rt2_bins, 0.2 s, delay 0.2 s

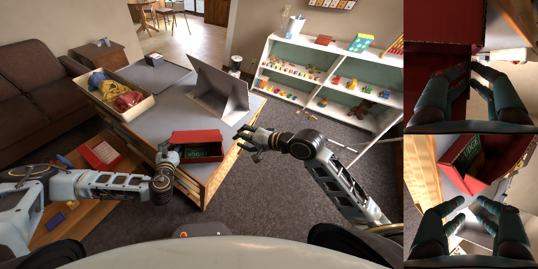R 434 -175 978, 58 52 -63, 32 57 76, 20, tips 19 -18 131, 19 18 131, -19 18 131, -19 -18 131. L 447 110 934, 93 2 -36, -3 100 -4, 0, tips 19 5 131, 19 -8 131, -19 -8 130, -19 4 130. Base. Head -3 53. Camera 126 -4 1418, 61 -3 -80, -5 -100 0

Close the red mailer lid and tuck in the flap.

0 123 133 133 152 141 127 209 128 128 128 128 128 128 128 128 128 128 128 128 128 128 128 128 128 128 255 128 128 128 128 128 128 128 128 128 128 128 128 128 128 128 128 128
